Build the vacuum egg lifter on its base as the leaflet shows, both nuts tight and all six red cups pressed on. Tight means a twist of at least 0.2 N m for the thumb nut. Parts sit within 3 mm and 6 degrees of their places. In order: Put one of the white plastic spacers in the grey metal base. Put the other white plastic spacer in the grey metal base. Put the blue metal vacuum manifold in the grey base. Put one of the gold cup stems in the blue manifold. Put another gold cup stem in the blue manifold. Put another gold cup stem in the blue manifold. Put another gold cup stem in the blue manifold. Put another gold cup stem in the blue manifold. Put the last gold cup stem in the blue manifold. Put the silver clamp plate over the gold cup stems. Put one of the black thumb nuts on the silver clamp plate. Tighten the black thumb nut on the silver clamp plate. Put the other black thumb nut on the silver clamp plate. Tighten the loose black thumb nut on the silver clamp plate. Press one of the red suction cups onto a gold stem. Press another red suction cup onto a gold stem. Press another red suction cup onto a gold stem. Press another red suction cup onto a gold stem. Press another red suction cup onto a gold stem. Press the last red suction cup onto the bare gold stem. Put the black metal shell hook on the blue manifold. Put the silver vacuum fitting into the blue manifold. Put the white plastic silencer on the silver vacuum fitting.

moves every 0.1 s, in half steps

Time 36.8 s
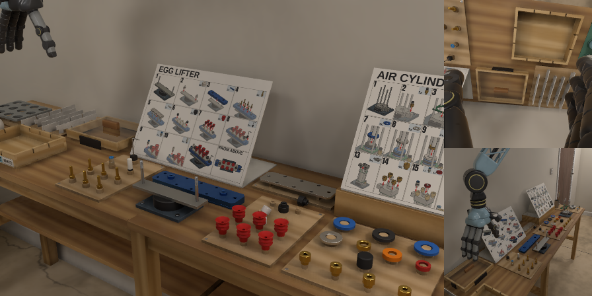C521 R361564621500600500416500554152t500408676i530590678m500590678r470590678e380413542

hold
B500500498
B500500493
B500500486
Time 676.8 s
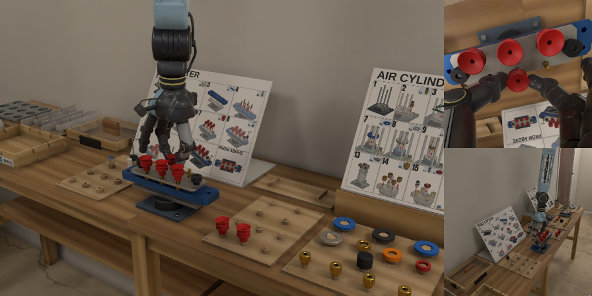C521 R470617538497600504439495579023t500476675i530596676m500522677r470595676e469435512

hold
R500500500
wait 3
Rt500522491i500499500m500466484
Rt500510497m500484495
Rt500499500i500501500m500499500
Ri500501500m500501500
hold
Rt500500499
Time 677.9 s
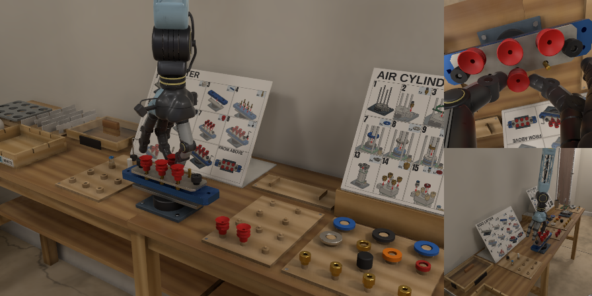C521 R470617538497600504439495579028t500473675i530596676m500524678r470595676e469434512

Rt500498500m500501500
Rt500497500m500502500
Rt500497500
Rt500498500i500503498m500502500r500504498
Ri500516491m500502500r500515492
Ri500517490r500517491
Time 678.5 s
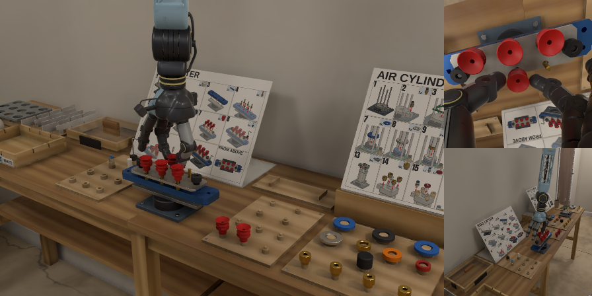C521 R470617538497600504439495579033t500470675i530605671m500527678r470604671e469435512

Rt500499501i500516490r500516490
Ri500514489r500515489
Ri500511491m500501501r500512491
Ri500508494m500501500
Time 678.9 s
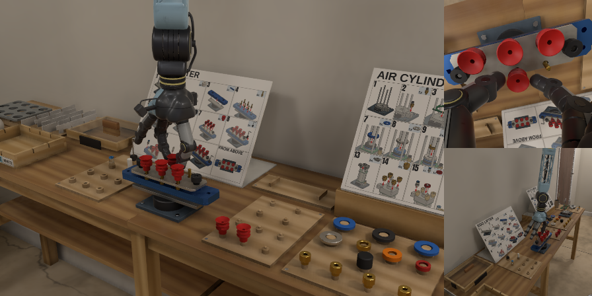C521 R470617538497600504439495579035t500469676i530622659m500528678r470622659e469435512

R500498500r500504497
R499496499
R499490499
R499484499r500501499
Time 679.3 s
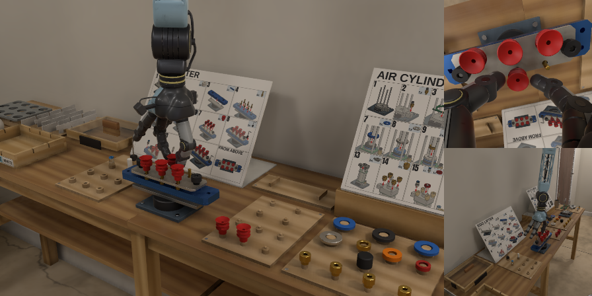C521 R470615537497600504439495579036t500469676i530624657m500528678r470623658e469434512

R500476500
R501470499
R504468493500502500500r500502498
R509470489500504500500
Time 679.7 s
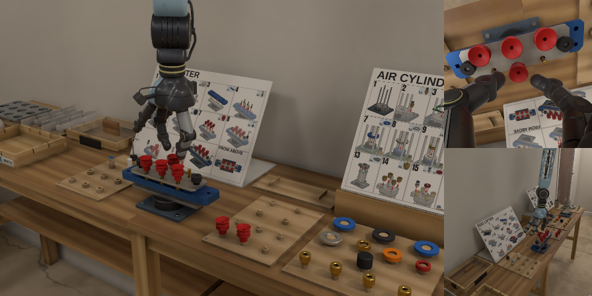C521 R470609537497600504439495579036t500469676i530624657m500528678r470623659e468428510

R516480479500510500500
R527490467500518500500t500499500m500501500
R538498453500522500500
R544502445500526500500
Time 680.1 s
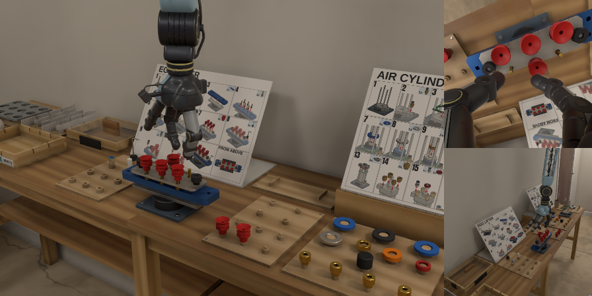C521 R477607529498600505451495587037t500469676i530624657m500529678r470623659e472425505

R547504439499528501500
R550506437499530501500
R553506434500532500500
R553506431500532500500
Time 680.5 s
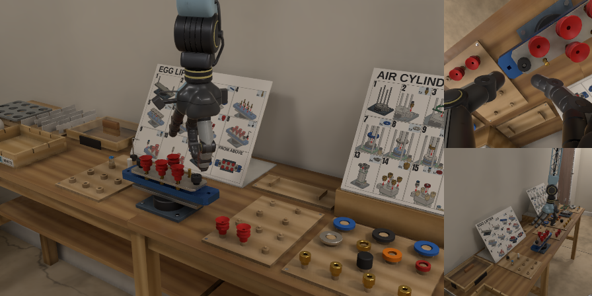C521 R488608515499600505472495596037t500469676i530624657m500529678r470623659e480425497

R552506433500532500500
R553508431500532500500t500499500m500501500
R553508431500532500500
R552508430500532500500
